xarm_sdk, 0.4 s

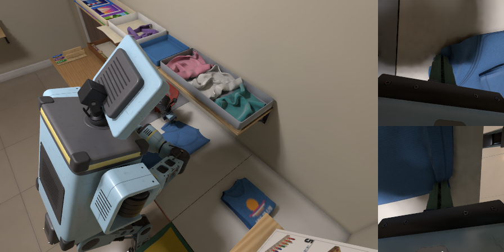R 259 150 774, 0 0 -100, -100 -1 0, 4. L 556 208 776, 26 0 -97, -1 -100 0, 3. Base. Camera 1 -578 1831, 44 49 -75, 77 -64 3
right.set_servo_cartesian([258.9, 149.5, 774.4, -180.0, -0.1, -89.7])
right.set_gripper_position(29)
left.set_servo_cartesian([555.7, 207.7, 776.3, -179.8, -15.1, -0.4])
left.set_gripper_position(25)
base.move(0.0, 0.0, 0.0)

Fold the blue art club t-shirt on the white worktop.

right.set_servo_cartesian([260.3, 147.8, 776.7, -179.9, 2.7, -89.7])
right.set_gripper_position(0)
left.set_servo_cartesian([555.7, 203.9, 783.1, -178.4, -15.2, -0.7])
left.set_gripper_position(0)
base.move(0.0, 0.2, 0.0)
